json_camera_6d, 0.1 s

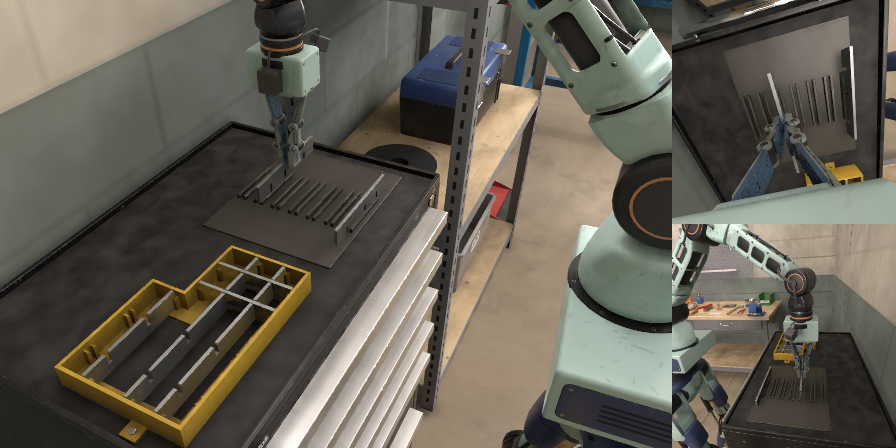R -77 -116 1017, 1 79 61, 90 26 -35, 4. Base. Camera 604, -1 -80 -61
{"arm": {"position": [-0.077, -0.116, 1.017], "rotation": [0.439, -0.551, 0.709, 0.898, 0.260, -0.355], "gripper": 0.004}, "base": [0.000, 0.000, 0.000]}

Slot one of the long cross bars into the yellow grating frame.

{"arm": {"position": [-0.089, -0.112, 0.985], "rotation": [0.327, -0.572, 0.752, 0.945, 0.188, -0.267], "gripper": 0.000}, "base": [0.000, 0.000, 0.000]}
